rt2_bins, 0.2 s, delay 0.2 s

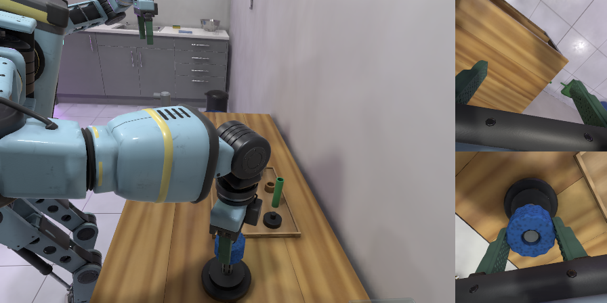R 366 -587 107, 0 0 -100, 72 69 1, 55. L 397 172 357, 0 0 -100, 0 100 0, 110. Base. Camera 174 -893 518, 42 76 -50, 89 -45 7

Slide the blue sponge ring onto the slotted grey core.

0 129 129 117 128 128 128 150 128 128 128 128 128 128 0 128 128 128
